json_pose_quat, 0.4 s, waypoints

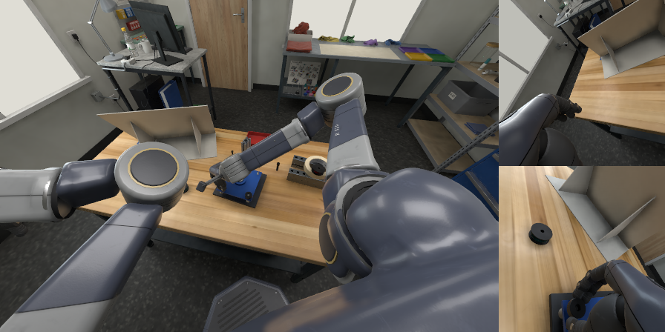R 492 -130 865, 0 0 -100, 99 11 0, 26, tips 16 24 125, 24 64 125, 6 66 125, -10 42 56, -22 42 50. L 467 274 1120, 0 0 -100, -100 -1 0, 96, tips 15 12 123, 21 -106 124, 4 -106 125, -13 -107 122, -28 -104 102. Base. Head -30 50. Camera 101 -40 1437, 56 -32 -76, -50 -87 0
{"right": {"position": [0.492, -0.130, 0.865], "rotation": [0.000, 0.665, 0.747, -0.001], "gripper": 0.026, "thumb": [0.016, 0.024, 0.125], "index": [0.024, 0.064, 0.125], "middle": [0.006, 0.066, 0.125], "ring": [-0.010, 0.042, 0.056], "little": [-0.022, 0.042, 0.050]}, "left": {"position": [0.467, 0.274, 1.120], "rotation": [0.001, 0.711, -0.704, -0.001], "gripper": 0.096, "thumb": [0.015, 0.012, 0.123], "index": [0.021, -0.106, 0.124], "middle": [0.004, -0.106, 0.125], "ring": [-0.013, -0.107, 0.122], "little": [-0.028, -0.104, 0.102]}, "base": [0.000, 0.000, 0.000], "head": [-0.518, 0.866]}

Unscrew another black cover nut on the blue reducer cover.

{"right": {"position": [0.493, -0.129, 0.866], "rotation": [0.000, 0.901, 0.435, 0.000], "gripper": 0.034, "thumb": [0.015, 0.021, 0.125], "index": [0.024, 0.070, 0.125], "middle": [0.006, 0.070, 0.125], "ring": [-0.010, 0.040, 0.062], "little": [-0.022, 0.040, 0.055]}, "left": {"position": [0.468, 0.275, 1.120]}}
